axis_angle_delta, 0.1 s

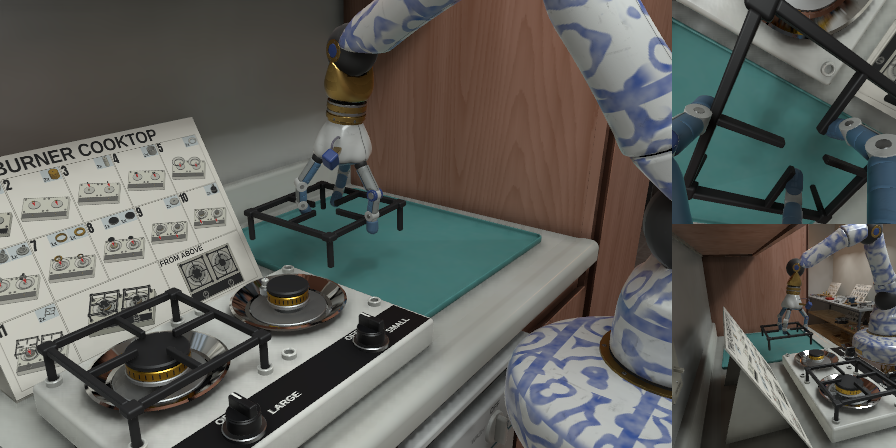R 563 10 135, 12 1 -99, 99 -3 12, 93, tips 0 -73 145, 34 31 148, -32 31 146. Base. Camera -45 715 472, 61 -71 -36, -76 -65 -2

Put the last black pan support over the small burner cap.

position: -3.1 4.2 0.1; rotation: 0.75 0.66 0.00 0.5; gripper: 7.8; thumb: 0.0 2.9 0.2; index: -1.0 -1.9 -0.3; middle: 1.1 -2.3 -0.5
base: 0.0 0.0 0.0
